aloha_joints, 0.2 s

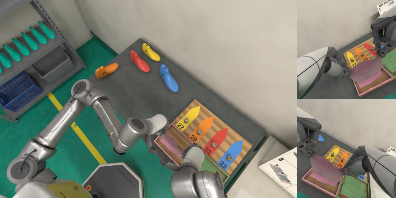R joints 100 84 -82 115 -96 64 -114, 567 -229 232, 1 18 -98, 100 -9 -1, 0, tips 17 43 136, 19 56 136, 7 49 68, -11 47 60. L joints 87 30 -59 117 59 -97 96, 578 -96 231, -2 -17 -99, -100 10 1, 0, tips 17 -43 135, 18 -56 136, 7 -48 68, -11 -47 60. Torso joints 599. Base. Camera 446 -186 978, 26 31 -91, 64 -76 -7
[1.526, 0.531, -1.034, 2.042, 1.038, -1.686, 1.679, 0.00, 0.017, -0.043, 0.135, 0.018, -0.056, 0.136, 0.007, -0.048, 0.068, -0.011, -0.047, 0.060, 1.745, 1.466, -1.423, 2.008, -1.671, 1.117, -1.984, 0.00, 0.017, 0.043, 0.136, 0.019, 0.056, 0.136, 0.007, 0.049, 0.068, -0.011, 0.047, 0.060, 0.599, 0.000, 0.000, 0.000]

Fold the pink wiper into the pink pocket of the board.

[1.504, 0.525, -1.056, 2.016, 1.003, -1.656, 1.659, 0.00, 0.020, -0.067, 0.126, 0.022, -0.033, 0.126, 0.007, -0.048, 0.068, -0.011, -0.047, 0.060, 1.734, 1.450, -1.453, 1.985, -1.695, 1.081, -1.986, 0.00, 0.020, 0.068, 0.126, 0.021, 0.033, 0.126, 0.007, 0.049, 0.067, -0.011, 0.047, 0.060, 0.601, 0.000, 0.000, 0.000]
